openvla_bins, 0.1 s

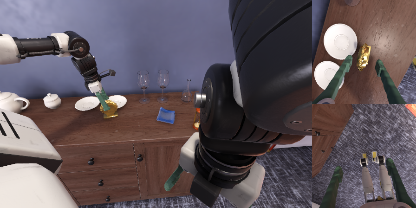R 86 198 296, 0 80 60, 77 39 -51, 124. L -271 -8 818, 12 67 73, 29 68 -67, 68. Camera 1393, 0 -80 -60

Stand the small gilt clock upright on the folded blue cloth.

128 128 128 128 128 128 255 129 136 136 128 128 128 139
